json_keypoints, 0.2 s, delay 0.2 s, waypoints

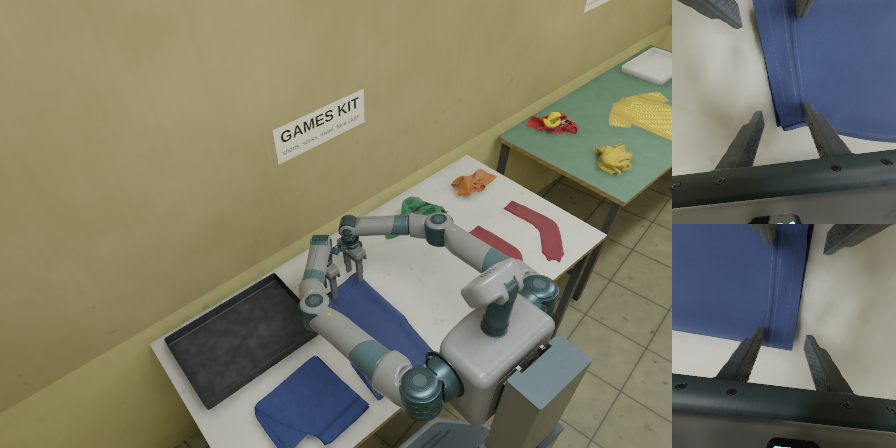R 742 -66 42, -8 0 -100, 100 0 -8, 62. L 742 64 35, -8 0 -100, -100 0 8, 61. Base. Camera -324 732 1625, 59 -40 -70, -61 -79 -6
{"right": {"points": [751.9, -65.5, 161.8, 701.0, -65.6, 45.6, 783.0, -65.4, 38.8]}, "left": {"points": [752.0, 64.7, 154.6, 701.2, 64.1, 38.5, 782.4, 64.4, 31.6]}, "base": [0.0, 0.0, 0.000]}

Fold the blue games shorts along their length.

{"right": {"points": [746.5, -67.0, 133.7, 699.3, -67.2, 15.9, 781.6, -66.9, 11.7]}, "left": {"points": [746.8, 64.3, 134.3, 699.9, 63.6, 16.6, 781.2, 63.9, 12.4]}, "base": [0.2, 0.2, -0.001]}
